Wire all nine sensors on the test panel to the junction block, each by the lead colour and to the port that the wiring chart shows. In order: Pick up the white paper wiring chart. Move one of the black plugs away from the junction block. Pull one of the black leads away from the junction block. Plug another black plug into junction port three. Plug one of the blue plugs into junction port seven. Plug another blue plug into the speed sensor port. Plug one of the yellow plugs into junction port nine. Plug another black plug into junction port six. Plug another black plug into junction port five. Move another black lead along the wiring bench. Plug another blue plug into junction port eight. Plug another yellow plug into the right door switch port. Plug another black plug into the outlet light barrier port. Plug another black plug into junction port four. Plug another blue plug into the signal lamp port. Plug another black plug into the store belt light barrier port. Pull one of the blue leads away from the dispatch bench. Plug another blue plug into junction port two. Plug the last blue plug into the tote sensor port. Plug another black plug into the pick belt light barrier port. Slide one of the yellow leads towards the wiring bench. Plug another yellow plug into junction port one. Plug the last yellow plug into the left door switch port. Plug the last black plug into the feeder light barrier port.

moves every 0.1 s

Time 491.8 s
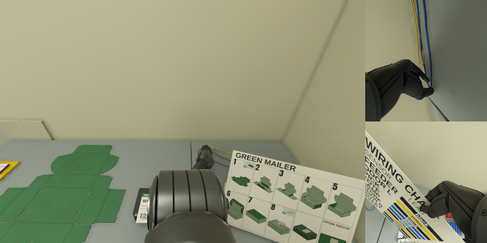C534 R570540051483598510586519453000t513533604i518544605m504543604r491541602l477540591e514515113 L529676421456564563420503440006t512474604i513447606m505464562r492466555l482467550e499626317 E586534

hold
L499501501
hold
hold
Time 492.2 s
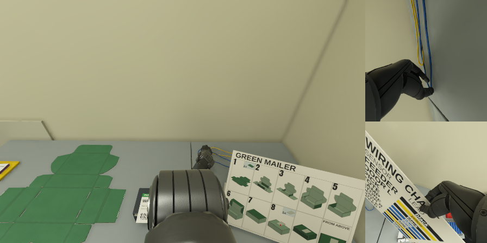C534 R570540051483598510586519453000t513533604i518544605m504543604r491541602l477540591e514515113 L529676421456564563420503440006t512474604i513447606m505464562r492466555l482467550e499626317 E586534

hold
hold
Rr500496497 Lt501496500i501505500
hold
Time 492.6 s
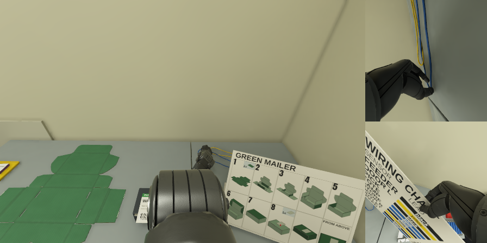C534 R570540051483598510586519453000t513533604i518544605m504543604r490541602l477540591e514515113 L529676421456564563420503440005t512473604i513448606m505464562r492466555l482467550e499626317 E586534

Li500505500
Lt500496500i500505500
Li500505500
L499501501t500496500i501506499
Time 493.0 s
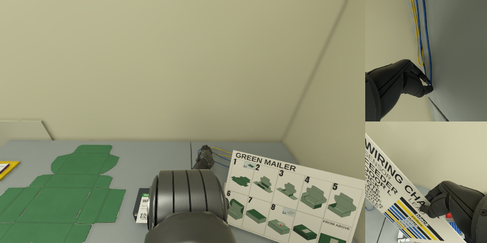C534 R570540051483598510586519453000t513533604i518544605m504543604r490541601l477541592e514515113 L529676421456564563420503440000t513469604i513453606m505464562r492466555l482467550e499626317 E586534

Lt500496500
Rm500495497r500497498 Lt500496500i501505498
Lt500495500i501506498
Lt500495500i501505499
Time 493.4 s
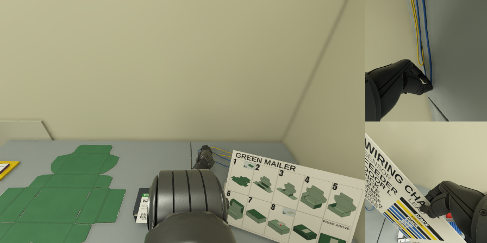C534 R570540051483598510586519453000t513533604i518544605m503543604r489541601l477541592e514515113 L529676422456564563420503440000t513466605i514456606m505464562r492466555l482467550e499626317 E586534

Lt500494500
Lt500493499i501505498
hold
Lt501489496i502511496m500500498r500500498l500500499
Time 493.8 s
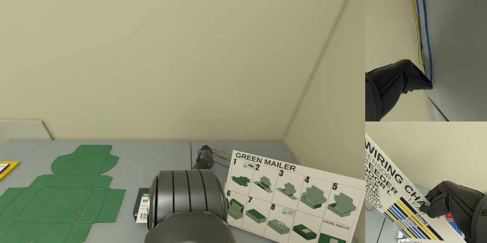C534 R570540051483598510586519453000t513534604i518544605m503543604r489541601l477541592e514515113 L529676421456564563420503440000t512464606i514455606m505463562r492466555l482467550e499626317 E586534

Lt501488496i502512496m500500497l501500498
Lr500500497
Lm500500497l501500498
L499501501m500500497r500500498l500500498
